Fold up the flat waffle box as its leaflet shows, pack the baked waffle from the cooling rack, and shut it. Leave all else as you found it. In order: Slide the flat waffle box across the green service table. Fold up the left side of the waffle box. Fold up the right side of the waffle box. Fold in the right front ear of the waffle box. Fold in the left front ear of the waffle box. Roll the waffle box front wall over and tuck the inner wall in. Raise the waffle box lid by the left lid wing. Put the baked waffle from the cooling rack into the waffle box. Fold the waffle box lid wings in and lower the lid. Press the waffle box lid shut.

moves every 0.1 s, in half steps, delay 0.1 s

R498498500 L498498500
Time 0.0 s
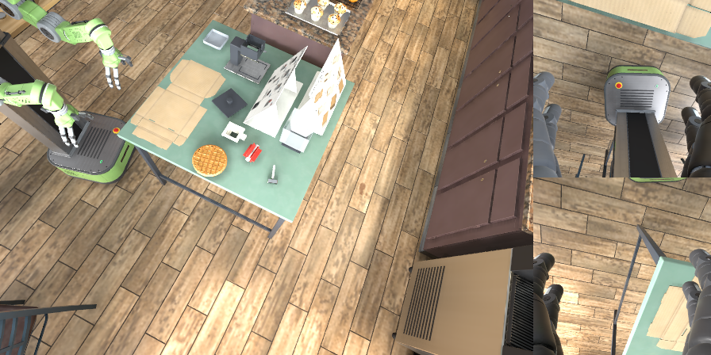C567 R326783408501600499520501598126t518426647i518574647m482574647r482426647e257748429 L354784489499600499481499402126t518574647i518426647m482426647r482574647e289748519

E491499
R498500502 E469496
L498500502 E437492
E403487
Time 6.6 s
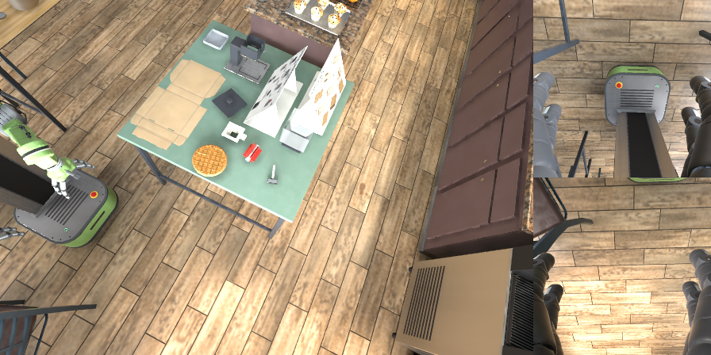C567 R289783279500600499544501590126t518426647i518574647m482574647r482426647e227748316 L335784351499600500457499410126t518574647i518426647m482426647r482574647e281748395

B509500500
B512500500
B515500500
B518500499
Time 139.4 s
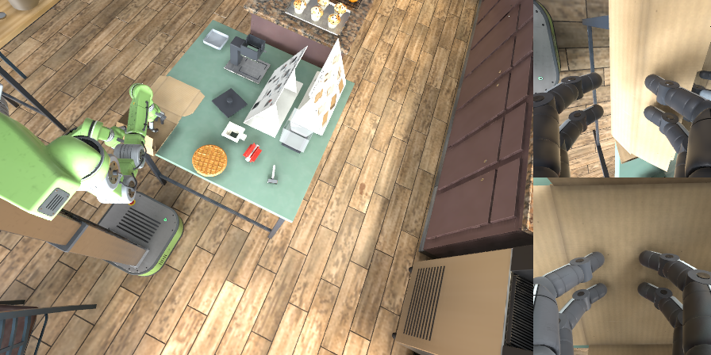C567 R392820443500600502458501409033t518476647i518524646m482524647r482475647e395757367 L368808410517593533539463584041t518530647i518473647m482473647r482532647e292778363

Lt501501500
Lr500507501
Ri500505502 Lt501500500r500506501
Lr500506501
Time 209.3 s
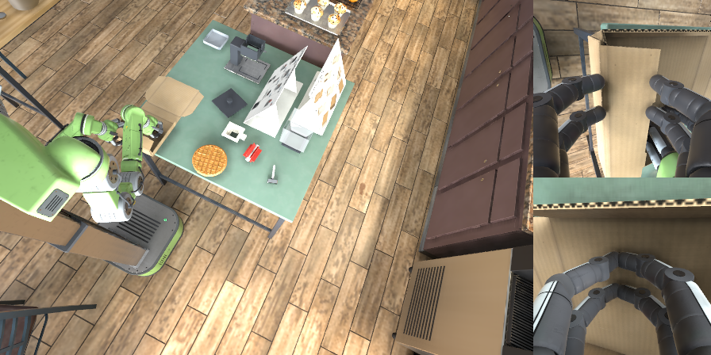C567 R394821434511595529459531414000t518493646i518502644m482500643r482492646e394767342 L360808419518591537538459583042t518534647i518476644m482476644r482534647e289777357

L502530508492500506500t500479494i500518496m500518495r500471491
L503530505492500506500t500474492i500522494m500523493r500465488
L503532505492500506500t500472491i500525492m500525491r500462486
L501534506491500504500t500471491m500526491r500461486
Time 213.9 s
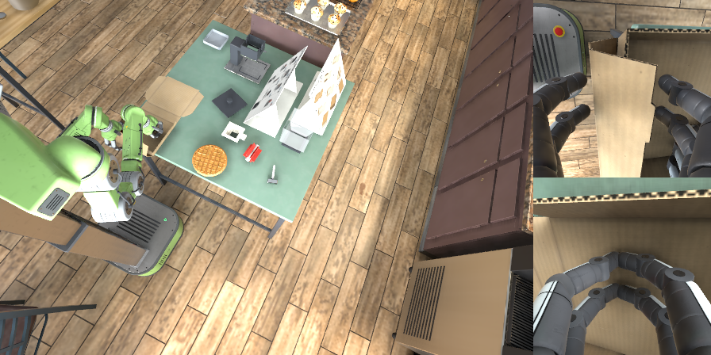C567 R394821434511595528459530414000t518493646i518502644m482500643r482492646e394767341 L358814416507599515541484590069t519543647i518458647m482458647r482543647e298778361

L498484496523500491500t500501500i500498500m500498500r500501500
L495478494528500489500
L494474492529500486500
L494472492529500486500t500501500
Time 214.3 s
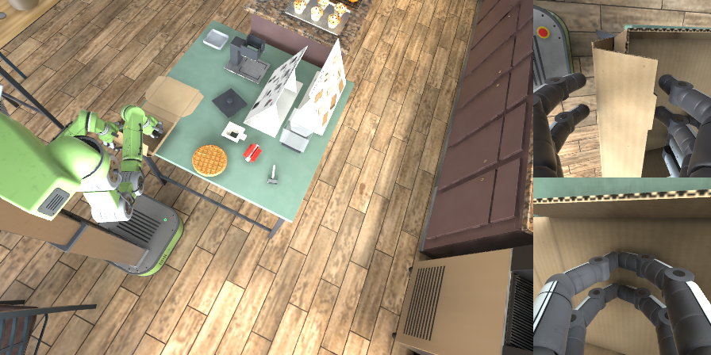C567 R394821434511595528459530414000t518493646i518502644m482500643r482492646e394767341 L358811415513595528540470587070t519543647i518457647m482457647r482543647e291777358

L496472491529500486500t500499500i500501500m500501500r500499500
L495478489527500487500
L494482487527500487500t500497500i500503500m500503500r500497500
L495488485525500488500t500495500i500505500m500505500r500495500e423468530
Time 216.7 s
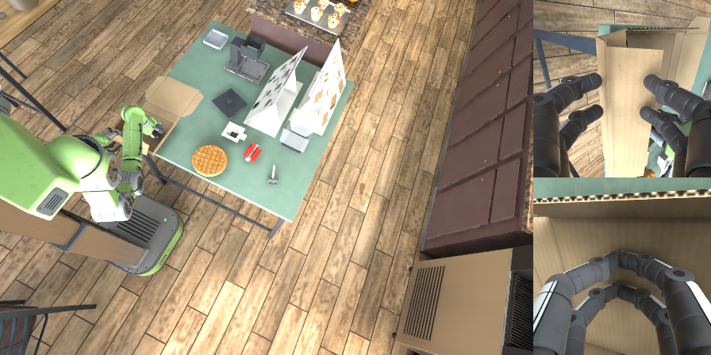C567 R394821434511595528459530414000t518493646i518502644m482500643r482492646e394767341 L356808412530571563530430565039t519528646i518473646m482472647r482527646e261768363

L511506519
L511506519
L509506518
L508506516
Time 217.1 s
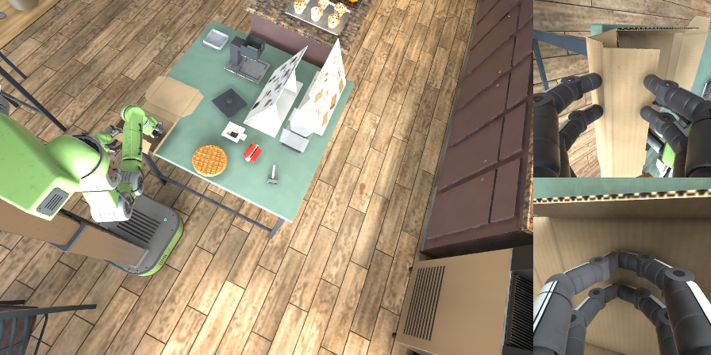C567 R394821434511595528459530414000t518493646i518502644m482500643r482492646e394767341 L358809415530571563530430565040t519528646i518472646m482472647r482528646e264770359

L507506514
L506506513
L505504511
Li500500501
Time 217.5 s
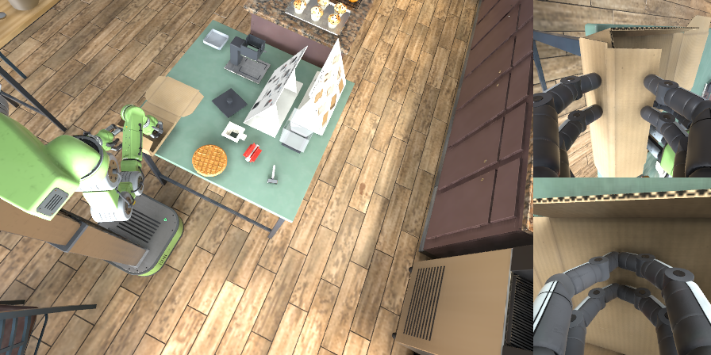C567 R394821434511595528459531414000t518493646i518502644m482500643r482492646e394767341 L359809417530571563530430565040t519528646i518472646m482472647r482528646e266771357

hold
L503504505m500501500
hold
hold
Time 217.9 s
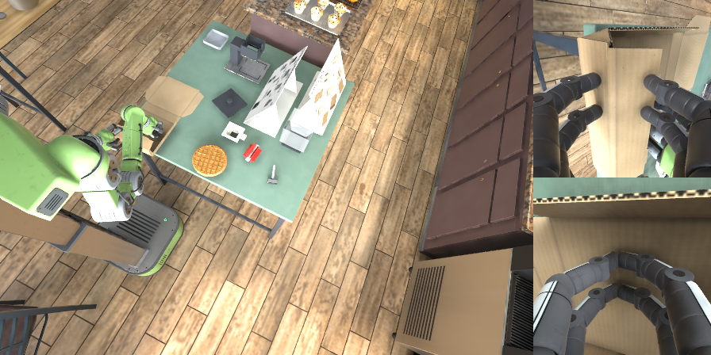C567 R394821434511595528459531414000t518493646i518502644m482500643r482492646e394767341 L359809417530571563530430565040t519528646i518472647m482472647r482528646e267771357

hold
L502504508493498503500r500499500
L502506508486498507500i500501500
L503506507482500509500
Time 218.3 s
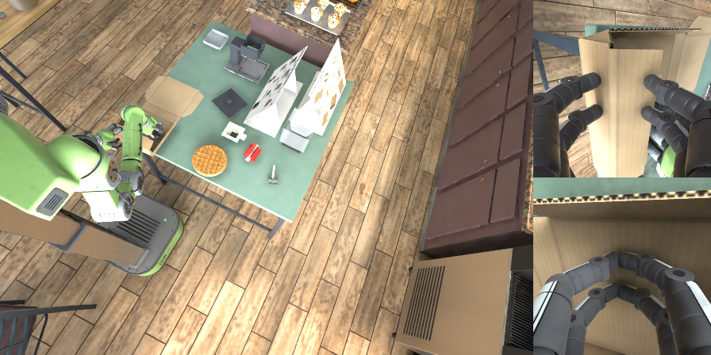C567 R394821434511595528459531414000t518493646i518502644m482500643r482492646e394767341 L359810418529574561530433567040t519528646i518472647m482472647r482529646e268771356

L503508507482500509500
L503508507482500509500
L505508506482500509500r500497500
L506508508482500509500
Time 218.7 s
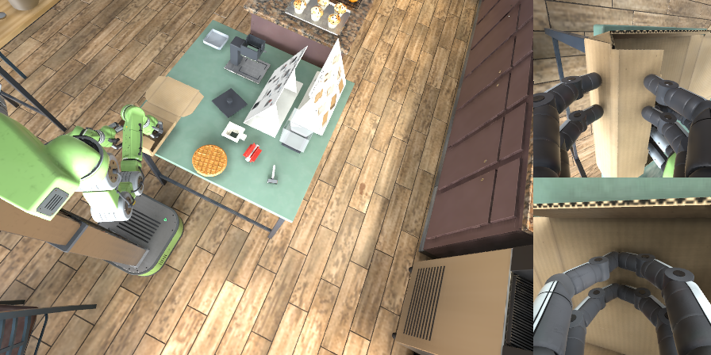C567 R394821434511595528459531414000t518493646i518502644m482500643r482492646e394767342 L359810418524583550534444576040t519528646i518472647m482473647r482529646e277774354

L506512508480500509500r500497501
L504514509480500509500
L504518509479500512500
L504520509479500512500r500498502
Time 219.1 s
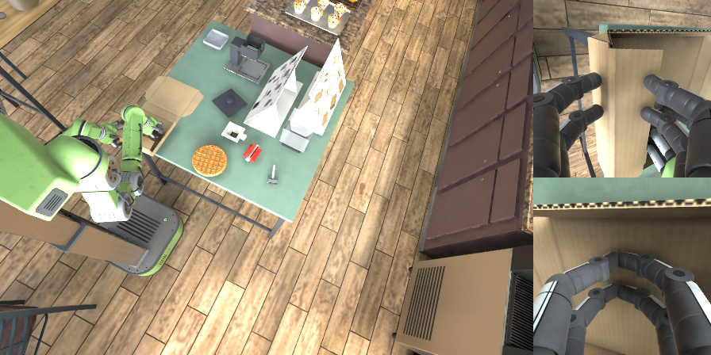C567 R394821434511595529459531414000t518493646i518502644m482500643r482492646e394767342 L359810419521588542536453581040t519528646i518472647m482473647r482528645e283776354

L503524507479500512500t500500501
L504524509481500511500m500499500r500499503
L503520507481500511500
L503522505481500511500
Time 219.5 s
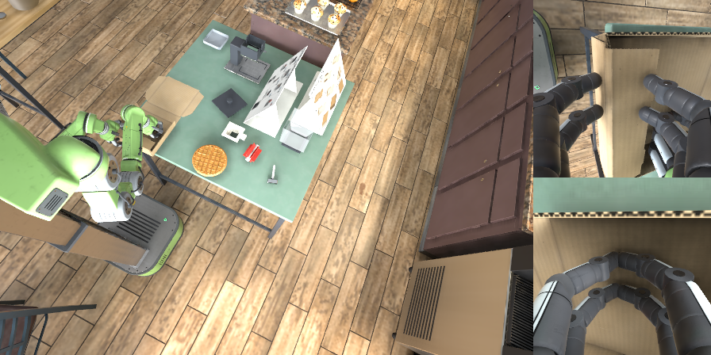C567 R394821434511595529459531414000t518493646i518502644m482500643r482492646e394767342 L360810419516594531539466586039t519528647i518472647m482472647r482526645e292777358

L503524505481500511500r500501504
L503528505482500513500t500501500r500502504
L503530505484500512500r500503504
L502532504487500511500t500501499r500504504
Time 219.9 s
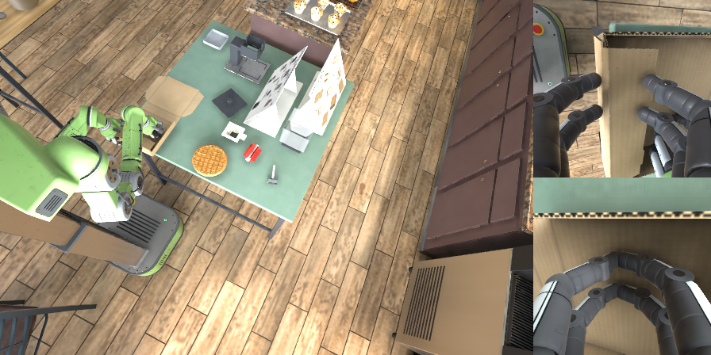C567 R394821434511595529459531414000t518493646i518502644m482500643r482492646e394767342 L360810420512597523540474588040t519528647i518472647m482471647r482524644e298777361

Li500500499r500506505
Lm500501500r500507506
Li500501499r500508506
Lr500509507
L500526500r500510507
L499520498m500502500r500511507
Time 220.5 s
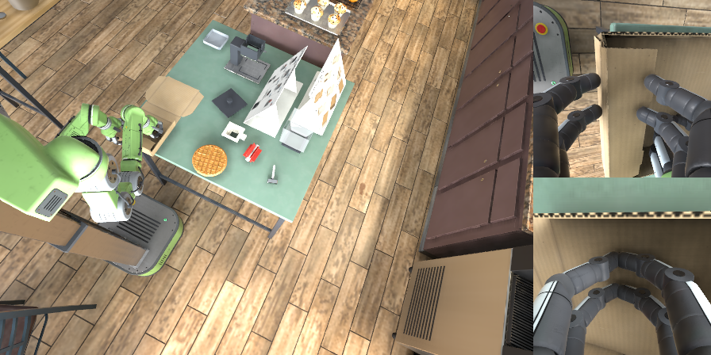C567 R394821434511595529459531414000t518493646i518502644m482500643r482492646e394767342 L360810420512597522540475588041t519529646i518471646m482471647r482524645e298777362

L500516500m500501500r500512506
L500512500
L501508502r500512503
L501506502
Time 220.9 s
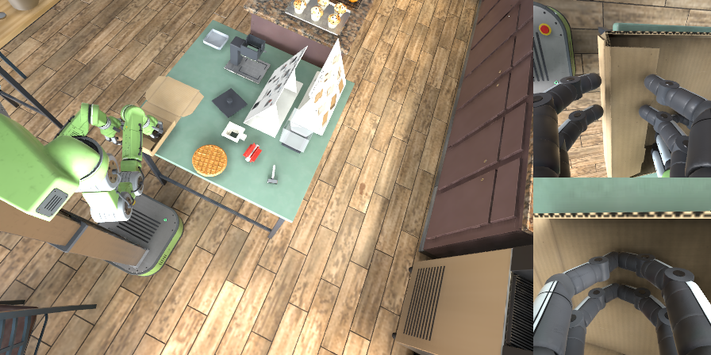C567 R394821434511595529459531414000t518493646i518502644m482500643r482492646e394767342 L360809419511597521540477589041t519529646i518472646m482472647r482531650e299777362

L500506500r500505500
L500504500r500501499
L500504500r500498498
L500504500498500501500r500496498
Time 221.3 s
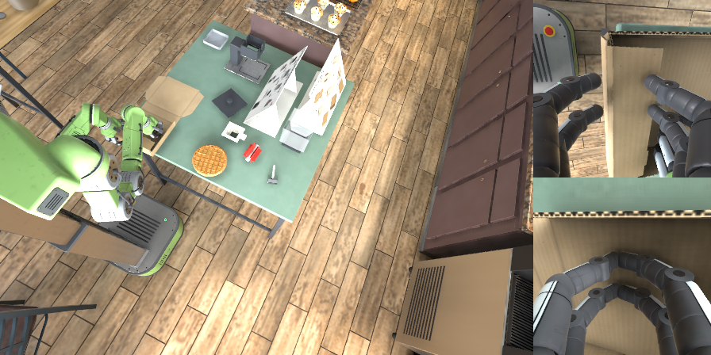C567 R394821434511595528459530414000t518493646i518502644m482500643r482492646e394767341 L359809418509598519540478589041t519529646i518472646m482472647r482536650e299777362

L500506500r500494498
L500508500t500497500i500505500m500506499r500489497
L498510501t500491498i500513497m500514496r500480494
L498514501t500486496i500521493m500522492r500471491
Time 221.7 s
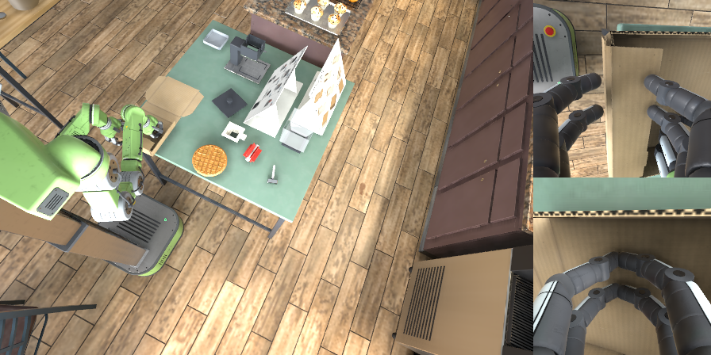C567 R394821434511595528459530414000t518493646i518502644m482500643r482492646e394767341 L359809418509598520540478589039t519528646i518473646m482473647r482536648e299777362

L499514503i500518494m500519494r500474492
L500512504t500493499i500511497m500513497r500480495
L500514504t500496500i500506499m500508499r500484496
L500516504t500498500i500503500m500505500r500487497
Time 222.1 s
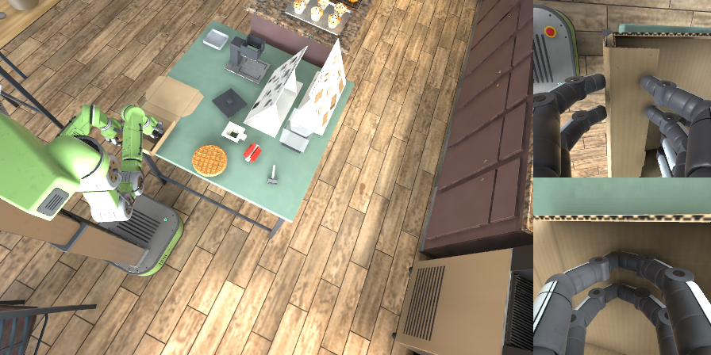C567 R394821434511595528459530414000t518493646i518502644m482500643r482492646e394767342 L359810418509598519541479589032t518525645i518477645m482477645r482533648e298777362

L499518503t500499500i500501500m500502500r500489497
L500512504t500500501i500499502m500500501r500497500
L501514502t500501501i500498501m500500501
L501514502i500498501m500499501r500499500
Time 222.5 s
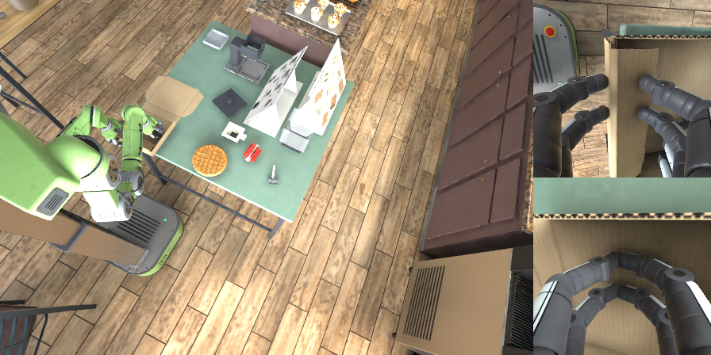C567 R394821434511595528459530414000t518493646i518502644m482500643r482492646e394767341 L359812418509598519541479589029t518523645i518479645m482480645r482526646e298777361

Lt500502501
Li500498501m500498501r500500501
hold
Lr500501501
hold
L502512504495500503500
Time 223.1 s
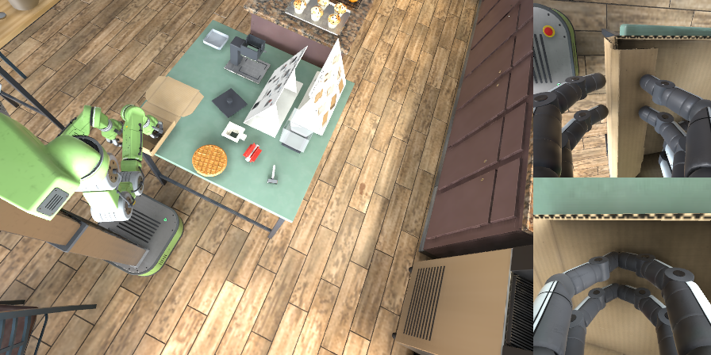C567 R394821434511595528459531414000t518493646i518502644m482500643r482492646e394767342 L359813418510598520540478589032t518524646i518476646m482478647r482526646e297777361

L502512504493500503500i500501499m500502499r500499500
L502514504493500503500t500495499i500509497m500509497r500491498
L501516502493500503500i500509498
L501518502491500504500
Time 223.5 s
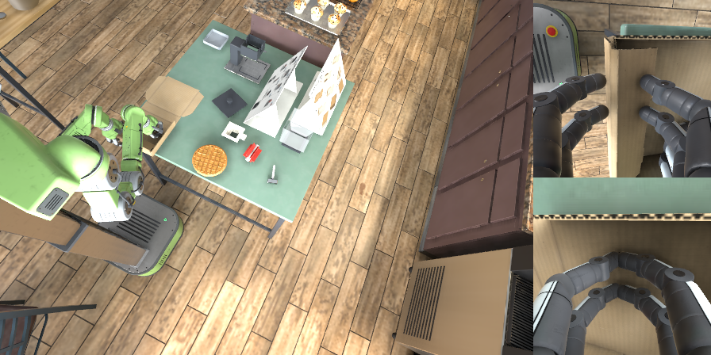C567 R394821434511595528459531414000t518493646i518502644m482500643r482492646e394767342 L359813418508598517541481589028t518523645i518479645m482480646r482526646e299777362

L501518502489500505500i500505500
L500520500491500504500i500504499
L500522500491500504500
L499524498491500504500i500505499
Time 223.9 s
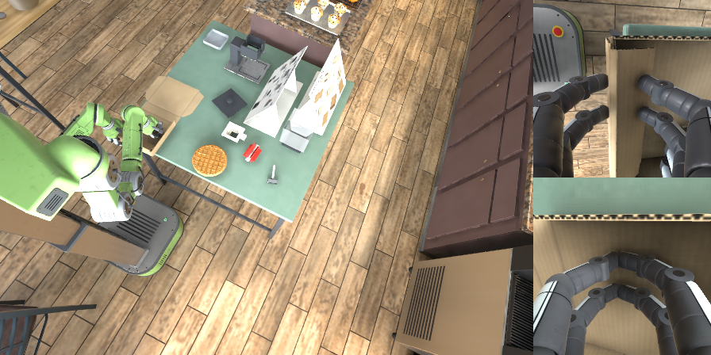C567 R394821434511595529459531414000t518493646i518502644m482500643r482492646e394767342 L359814418507599514541485590026t518522645i518480646m482480645r482525645e301777363

L499524498489500505500
L498526496
L497528495491500504500
L497528495489502505500
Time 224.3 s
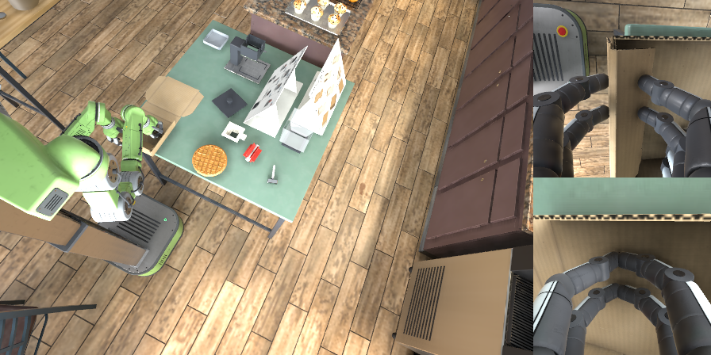C567 R394821434511595529459531414000t518493646i518502644m482500643r482492646e394767342 L359814418505599511541487590026t519522645i518481645m482481645r482525645e302777364

L497530495
L497530493489500505500
hold
L496532491
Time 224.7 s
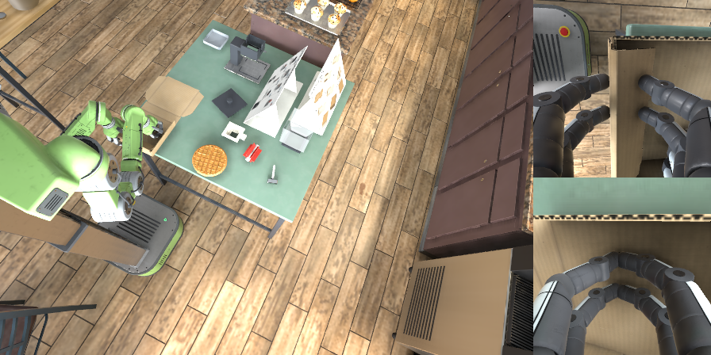C567 R394821434511595529459531414000t518493646i518502644m482500643r482492646e394767342 L359814418505599510541489590026t519523645i518481645m482481645r482526645e303777365

hold
L494532492
L494532492e498492496
hold
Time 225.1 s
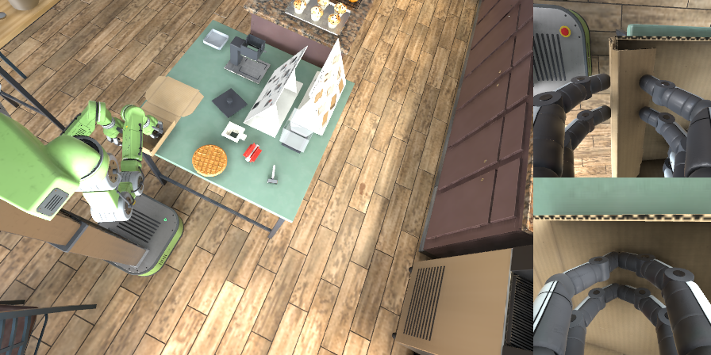C567 R394821434511595529459531414000t518493646i518502644m482500643r482492646e394767342 L359814418505599510541489590026t519524645i518482645m482482645r482527645e302777365

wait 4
L496528491
L495522489
L495518489
L496514491
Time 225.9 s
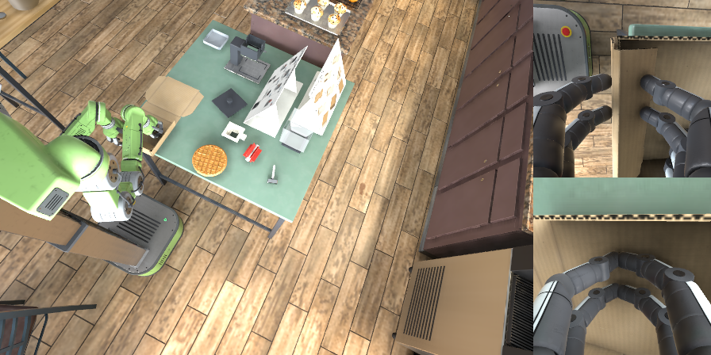C567 R394821434511595528459530414000t518493646i518502644m482500643r482492646e394767341 L359814417504599509541490591026t519525646i518483645m482483645r482528646e302777364

L496510491
L497508493
hold
hold
